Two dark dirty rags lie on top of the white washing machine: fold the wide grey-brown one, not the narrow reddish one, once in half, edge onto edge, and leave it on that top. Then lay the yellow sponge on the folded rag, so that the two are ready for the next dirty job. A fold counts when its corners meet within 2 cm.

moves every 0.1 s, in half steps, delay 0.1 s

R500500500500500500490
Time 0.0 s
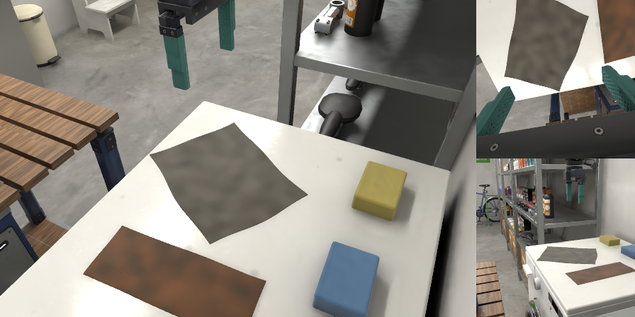C543 R488570371500600500453500411110e378452378

R504514509500486500500
R511536521500464500500
R515560529500446500500
R511574526500436500500
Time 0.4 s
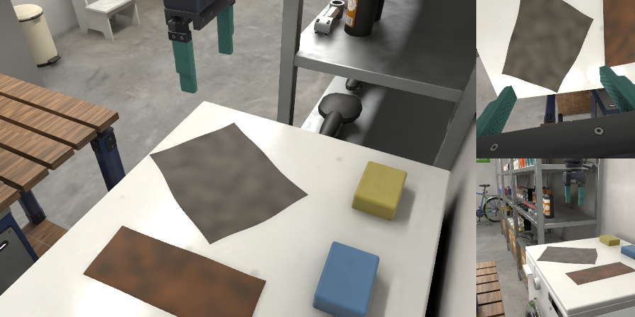C543 R489574373500600500465500406100e380452378

R507580516500434500500
R505582511500434500500
R505582507500434500500
R503584507500434500500
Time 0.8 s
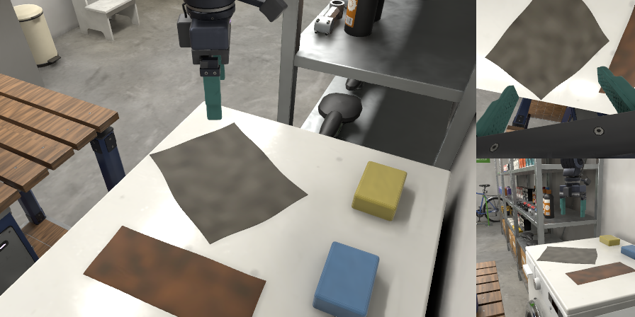C543 R491588376500600500504500400100e389455377

R502584505500434500500
R502584505500436500500
R501566502500450500500
R501538502502470499500
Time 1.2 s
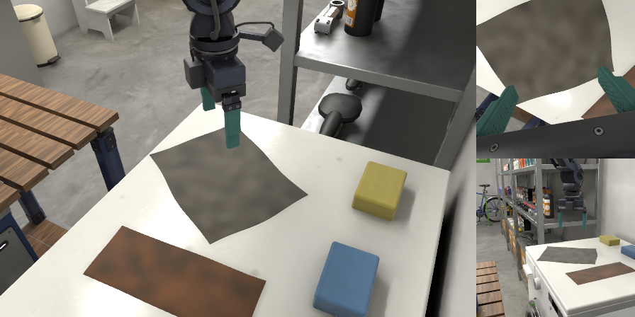C543 R491603377500600500542500409100e398458374

hold
hold
hold
R501542508
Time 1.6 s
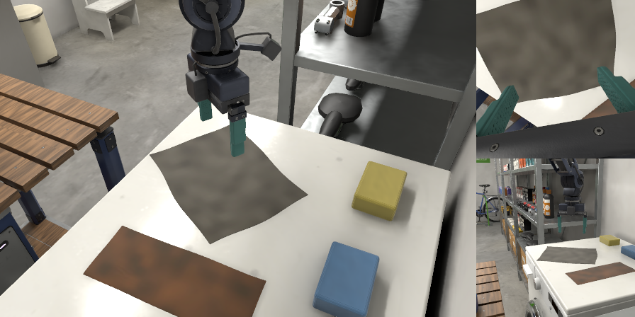C543 R491606377500600500550500413100e402460373

R505586517
R506618519498498501500
R505616515
R502594510
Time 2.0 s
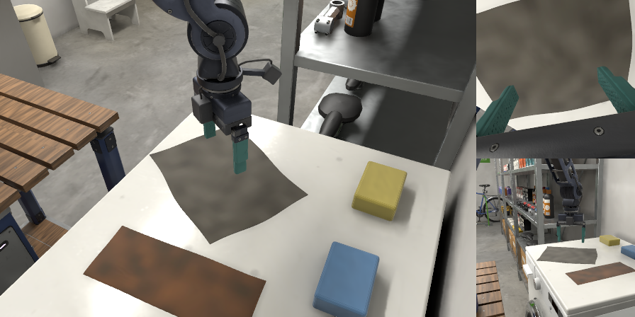C543 R492620380500600500550500414100e410464373

R502570504
R501538502
hold
hold
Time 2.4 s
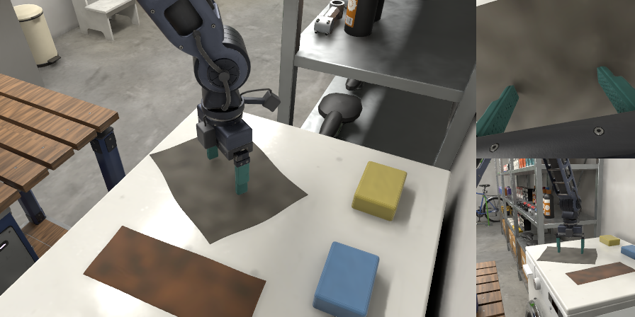C543 R492632380500600500551500414100e421470373

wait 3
R500502500
R500508500
R500512500
R500514500
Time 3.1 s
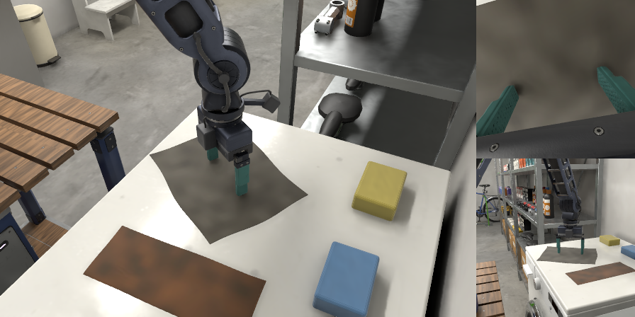C543 R492632380500600500551500414100e421470373

R500514500
R500500500
hold
hold
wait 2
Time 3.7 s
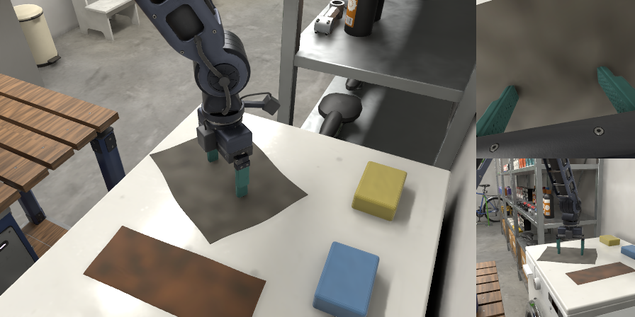C543 R492633381500600500551500414100e422471373

hold
hold
R500502500
R500506500
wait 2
R500506500500500500490
R500506500500500500490
R500506500500500500490
R500506500500500500490
R500506500500500500490
R500506500500500500490
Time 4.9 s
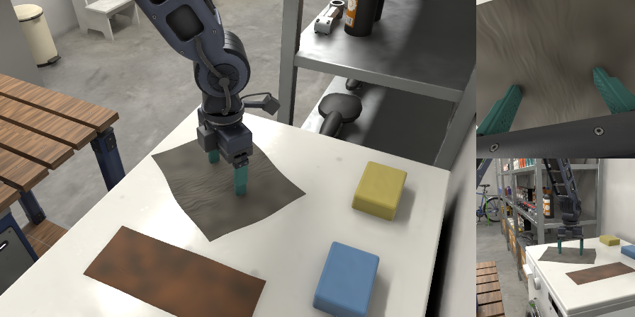C543 R492633381500600500551500414090e422471373

R500506500500500500490
R500506500500500500490
R498506501500500500490
R498506501500500500490
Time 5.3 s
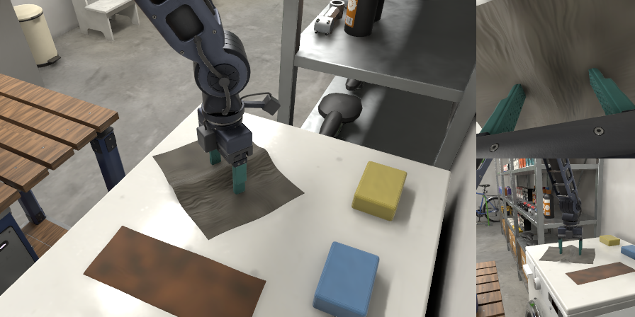C543 R493633381500600500551500414081e422471373

hold
R500506500500500500490
R500506500500500500490
R499506498500500500490
